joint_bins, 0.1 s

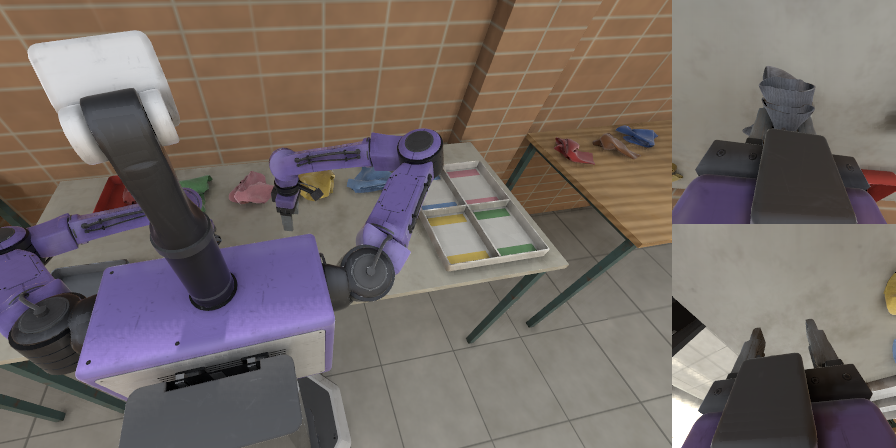R joints 117 44 59 118 -53 -85 23, 429 -147 953, -1 0 -100, 93 -37 -1, 60. L joints 81 45 84 117 -71 -99 -83, 421 124 873, 1 0 -100, 10 99 0, 30. Torso joints 756. Base. Camera -209 -112 1667, 63 -18 -76, -23 -97 3

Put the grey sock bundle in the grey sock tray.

128 128 128 128 128 128 128 163 131 138 128 133 130 127 124 75 128 128 128 128
